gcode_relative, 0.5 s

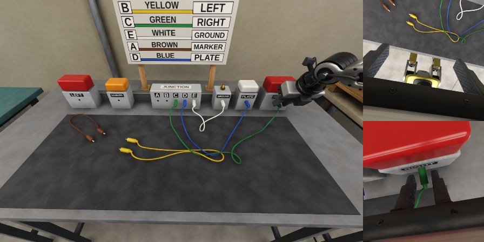R 582 -377 54, 50 0 -86, -1 -100 0, 27. L 431 107 430, 0 0 -100, 0 -100 0, 110. Base. Head 0 43. Camera 123 0 387, 73 0 -68, 0 -100 0

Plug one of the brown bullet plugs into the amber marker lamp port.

T1 G91 G1 X-2.0 Y-0.5 Z5.2 A0.0 B0.3 C0.0 S23.5
